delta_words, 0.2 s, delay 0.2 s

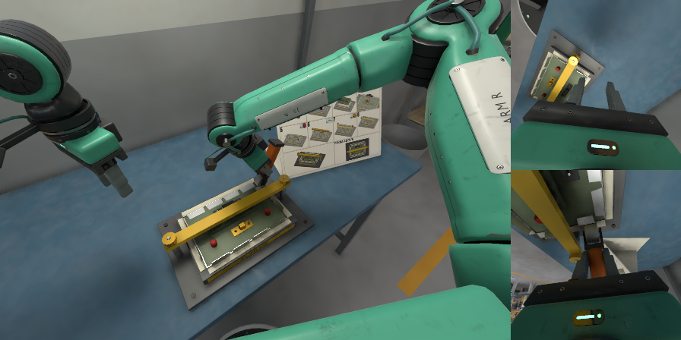R 26 412 416, 43 86 28, -55 0 84, 28. L -257 285 246, 0 100 0, -86 0 51, 41. Base. Head -10 45. Camera 1396, 0 71 70, 100 0 0

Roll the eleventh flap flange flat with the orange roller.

R right 34 up 71 near 18 tipnear 8 tipleft 13 close 28 L left 2 near 1 tipaway 0 B500500500 E500500
